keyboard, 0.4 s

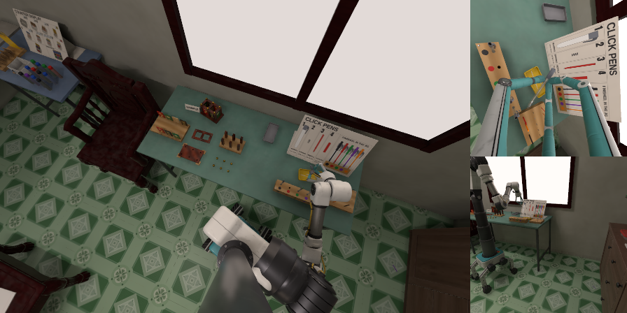R 421 1036 324, 5 83 56, 88 -30 37, 5, tips 0 -16 199, 5 3 199, -4 2 200. Base. Head 39 69. Camera 2039, 0 93 36, 100 0 0

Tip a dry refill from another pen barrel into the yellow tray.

> d27 f6 w17 k15 q6 l5 x5
